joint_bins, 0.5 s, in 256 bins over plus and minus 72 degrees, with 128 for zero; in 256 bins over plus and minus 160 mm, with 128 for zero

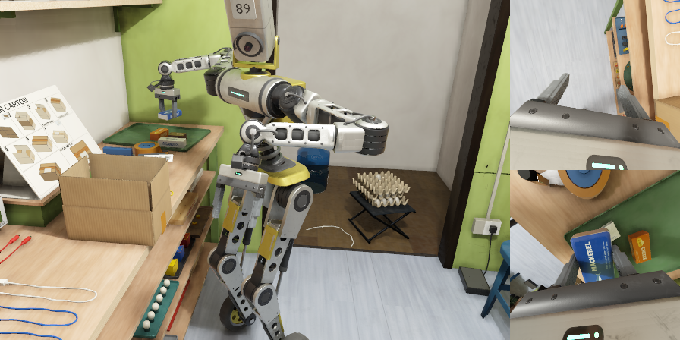R joints 79 138 -89 106 96 -82 -56, 74 -605 165, 0 0 -100, 40 -92 0, 58. L joints 41 86 -40 124 66 -80 63, 407 398 179, 38 17 -91, 42 -91 1, 90. Torso joints 438. Base. Camera 917 1138 675, -57 -73 -38, -79 61 1

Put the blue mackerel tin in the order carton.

124 113 145 148 130 120 158 121 128 128 128 128 128 128 128 209 128 128 128 128
